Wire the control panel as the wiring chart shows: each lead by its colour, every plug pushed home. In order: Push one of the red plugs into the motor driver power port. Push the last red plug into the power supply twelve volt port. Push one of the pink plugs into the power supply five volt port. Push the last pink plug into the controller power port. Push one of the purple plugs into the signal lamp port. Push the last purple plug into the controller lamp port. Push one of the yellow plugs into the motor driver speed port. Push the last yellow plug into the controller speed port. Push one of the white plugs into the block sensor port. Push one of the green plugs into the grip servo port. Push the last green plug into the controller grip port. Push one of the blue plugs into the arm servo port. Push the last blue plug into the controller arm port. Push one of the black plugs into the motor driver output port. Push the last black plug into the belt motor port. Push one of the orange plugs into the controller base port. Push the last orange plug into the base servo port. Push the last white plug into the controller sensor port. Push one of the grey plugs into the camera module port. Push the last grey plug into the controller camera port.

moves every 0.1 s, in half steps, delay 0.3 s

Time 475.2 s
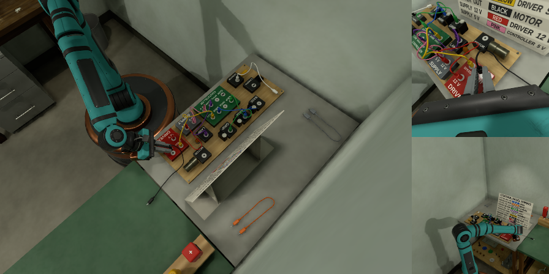C564 R447737353573567508511500401011

hold
hold
hold
hold
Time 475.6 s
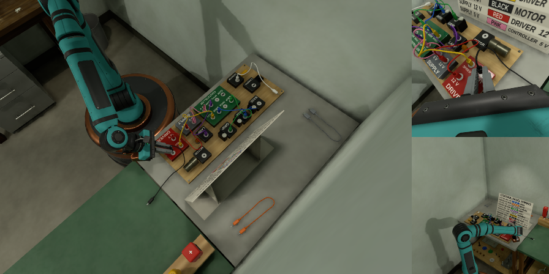C564 R447740353573567508511500401011

R500498500
R498498500
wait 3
R500502502
R502508502498498500500
R502512502
R502512500
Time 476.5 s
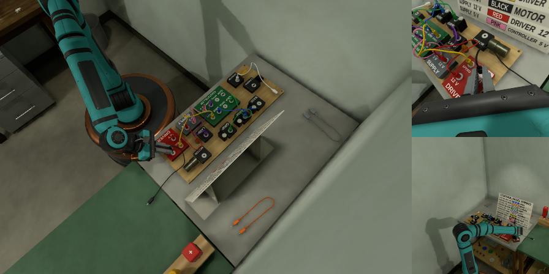C564 R447740353573567508511500401011

R500508500500500498500
R500506500
R498504502
R500504502
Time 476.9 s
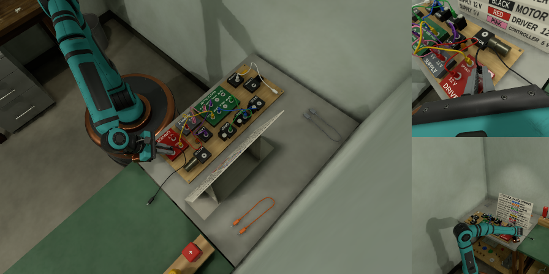C564 R447742353573567509512500401011

R500504502
R500506502
hold
hold
